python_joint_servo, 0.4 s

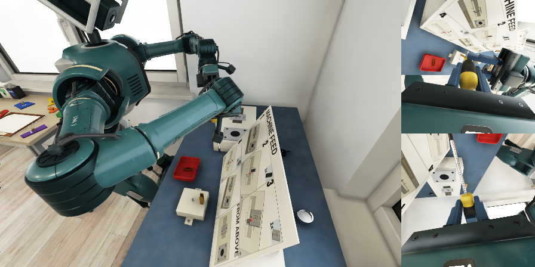R joints 107 75 -103 114 -47 65 -60, 394 -204 249, 0 71 -70, -100 0 0, 27. L joints 92 11 -83 97 96 -53 86, 393 -176 269, 0 -71 -71, 0 -71 71, 29. Torso joints 365. Base. Camera 316 -705 577, 4 79 -62, 99 -10 -7
right.servo_j([1.873, 1.303, -1.801, 1.985, -0.814, 1.132, -1.038])
right.gripper.move(0.027)
left.servo_j([1.610, 0.189, -1.440, 1.700, 1.677, -0.917, 1.507])
left.gripper.move(0.029)
torso.move(0.365)
base.move(0.000, 0.000, 0.000)

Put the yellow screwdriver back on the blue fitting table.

right.servo_j([1.872, 1.302, -1.800, 1.984, -0.814, 1.134, -1.040])
right.gripper.move(0.000)
left.servo_j([1.609, 0.188, -1.439, 1.696, 1.679, -0.918, 1.503])
left.gripper.move(0.055)
